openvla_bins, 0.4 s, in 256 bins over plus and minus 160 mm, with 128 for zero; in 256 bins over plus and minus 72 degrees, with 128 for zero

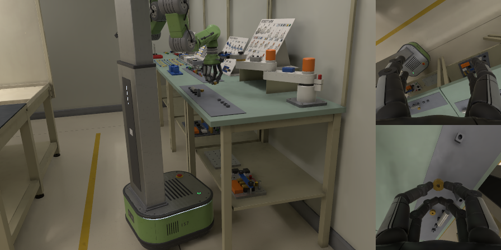R 136 -240 1814, 5 95 31, -80 22 -56, 18, tips 19 -16 146, 18 17 146, -18 5 146, -18 -5 146. L -382 -462 2171, 5 95 30, 27 -30 91, 126, tips 18 74 147, 18 -74 147, -18 -74 147, -18 74 147. Base. Camera 1196, -4 -95 -30

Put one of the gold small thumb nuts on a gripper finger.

126 56 122 128 146 133 6 128 128 128 128 128 128 128 128 128 128 128 128 128 128 128 128 128 128 255 128 128 128 128 128 128 128 128 128 128 128 128 128 128 128
